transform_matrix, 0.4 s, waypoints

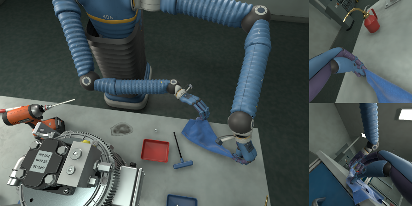R 576 601 30, 62 62 -49, 35 34 87, 32, tips 15 18 145, 23 65 142, 6 65 142, -11 66 137. L 768 738 43, 0 0 -100, -71 -71 0, 0, tips 6 -38 142, 18 -45 143, 7 -50 147, -10 -42 138. Camera 955 380 837, -46 -5 -88, -13 99 1
right matrix: -0.706 0.345 0.618 0.576 0.708 0.344 0.617 0.601 0.000 0.873 -0.487 0.030; gripper: 0.032; thumb: 0.015 0.018 0.145; index: 0.023 0.065 0.142; middle: 0.006 0.065 0.142; ring: -0.011 0.066 0.137
left matrix: 0.705 -0.709 0.003 0.768 -0.709 -0.705 -0.001 0.738 0.003 -0.001 -1.000 0.043; gripper: 0.000; thumb: 0.006 -0.038 0.142; index: 0.018 -0.045 0.143; middle: 0.007 -0.050 0.147; ring: -0.010 -0.042 0.138

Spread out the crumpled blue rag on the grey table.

right matrix: -0.706 0.346 0.618 0.587 0.708 0.343 0.617 0.607 0.001 0.873 -0.487 0.032; thumb: 0.015 0.017 0.145
left thumb: 0.018 -0.069 0.136; index: 0.018 -0.028 0.134; middle: 0.005 -0.033 0.137; ring: -0.010 -0.043 0.138
